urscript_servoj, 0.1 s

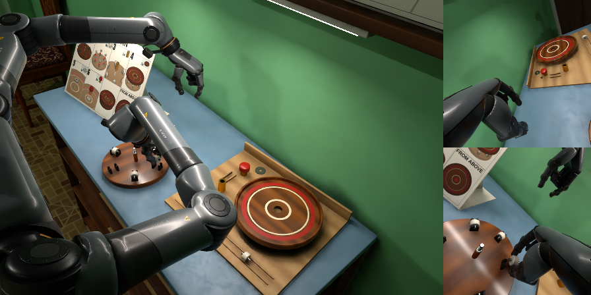R joints 71 13 -64 92 -144 86 -111, 455 193 63, 0 0 -100, 96 28 0, 7, tips 16 30 123, 25 61 125, 6 45 64, -13 42 57. L joints 78 84 -72 98 112 -53 -17, 629 281 192, 0 0 -100, -71 70 0, 20, tips 17 -21 123, 26 -72 125, 6 -44 75, -13 -40 66. Torso joints 629. Base. Camera 126 -526 776, 47 59 -65, 80 -60 4
servoj([1.2441, 0.2292, -1.1161, 1.6052, -2.5076, 1.5027, -1.9335]) # right
rq_move(236) # right
set_thumb([0.016, 0.030, 0.123]) # right
set_index([0.025, 0.061, 0.125]) # right
set_middle([0.006, 0.045, 0.064]) # right
set_ring([-0.013, 0.042, 0.057]) # right
servoj([1.3685, 1.4667, -1.2512, 1.7134, 1.9468, -0.9337, -0.2935]) # left
rq_move(201) # left
set_thumb([0.017, -0.021, 0.123]) # left
set_index([0.026, -0.072, 0.125]) # left
set_middle([0.006, -0.044, 0.075]) # left
set_ring([-0.013, -0.040, 0.066]) # left
set_torso([0.629])
set_base([0.000, 0.000, 0.0000])

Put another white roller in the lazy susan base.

servoj([1.2632, 0.2282, -1.1460, 1.5986, -2.5009, 1.5050, -1.8752]) # right
rq_move(255) # right
set_thumb([0.020, 0.045, 0.119]) # right
set_index([0.024, 0.047, 0.119]) # right
rq_move(200) # left
set_middle([0.006, -0.043, 0.075]) # left
set_ring([-0.013, -0.041, 0.066]) # left
set_base([0.000, 0.000, 0.0003])
